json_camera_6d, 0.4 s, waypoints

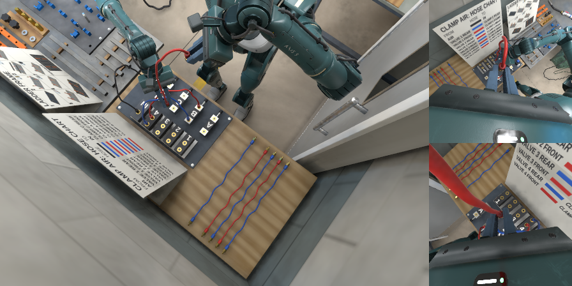R -169 -143 980, 23 70 68, -92 37 -8, 13. L -53 -211 670, -61 17 77, -3 -98 19, 12. Base. Camera 1208, 0 -19 -98
{"right": {"position": [-0.169, -0.143, 0.980], "rotation": [0.306, 0.610, -0.731, -0.925, 0.372, -0.077], "gripper": 0.013}, "left": {"position": [-0.053, -0.211, 0.670], "rotation": [-0.790, -0.094, -0.606, -0.032, -0.981, 0.194], "gripper": 0.012}, "base": [0.000, 0.000, 0.000]}

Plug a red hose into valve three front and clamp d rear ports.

{"right": {"position": [-0.172, -0.153, 0.971], "rotation": [0.269, 0.624, -0.734, -0.942, 0.328, -0.067], "gripper": 0.000}, "left": {"position": [-0.061, -0.201, 0.687], "rotation": [-0.790, -0.122, -0.601, 0.004, -0.981, 0.194], "gripper": 0.000}, "base": [0.000, 0.000, 0.000]}
